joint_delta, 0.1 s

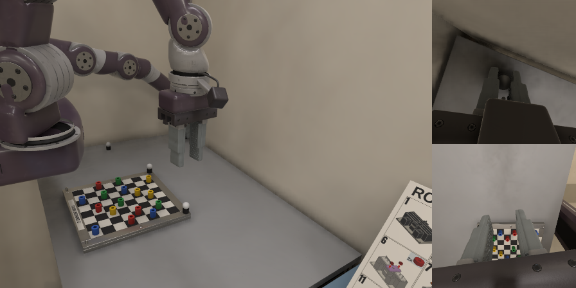R joints 35 5 10 132 0 33 -134, 279 -339 292, 0 0 -100, -99 -17 0, 34. L joints 17 102 -14 36 3 34 -7, 676 366 22, 36 8 -93, 20 -98 0, 18. Torso joints 818. Base. Camera 26 -783 533, 54 75 -39, 83 -56 7

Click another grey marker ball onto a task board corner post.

L500478503528501491499482 B500500500
